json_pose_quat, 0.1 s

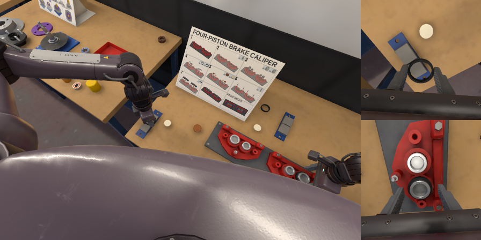R 252 -461 74, 0 0 -100, 93 -38 0, 66. L 374 197 97, 0 0 -100, -86 -50 0, 50. Base. Camera 115 10 696, 42 8 -90, 19 -98 0
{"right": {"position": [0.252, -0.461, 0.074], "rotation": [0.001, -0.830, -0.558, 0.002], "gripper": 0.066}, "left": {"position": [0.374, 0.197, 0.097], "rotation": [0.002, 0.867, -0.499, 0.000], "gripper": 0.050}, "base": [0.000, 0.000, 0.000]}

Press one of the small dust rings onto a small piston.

{"right": {"position": [0.276, -0.453, 0.090], "rotation": [0.000, -0.829, -0.559, 0.001]}, "left": {"position": [0.373, 0.197, 0.097], "gripper": 0.042}}
